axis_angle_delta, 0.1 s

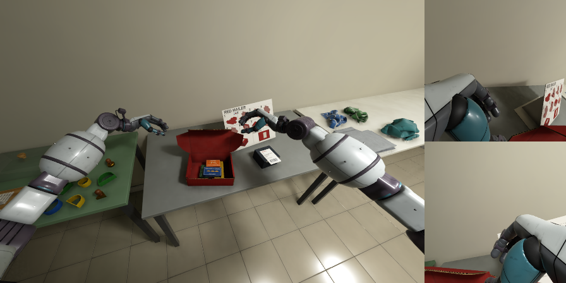R 743 -161 1092, 14 77 -62, 97 1 24, 37, tips 21 29 153, 29 87 154, 6 87 154. L 779 270 1039, -4 -82 -57, -100 -1 9, 35, tips 22 -30 153, 30 -86 155, 6 -86 154. Base. Head 0 42. Camera 155 0 1517, 74 0 -67, 0 -100 0

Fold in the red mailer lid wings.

right position: 0.9 -1.6 -0.8; rotation: 0.01 1.00 0.00 7.7; gripper: 3.7; thumb: 0.0 0.0 0.0; index: 0.0 0.1 0.0; middle: 0.0 0.0 0.0
left position: 0.0 0.0 0.0; gripper: 3.5; thumb: 0.0 0.0 0.0; index: 0.0 0.0 0.0; middle: 0.0 0.0 0.0
base: 0.0 0.0 0.0
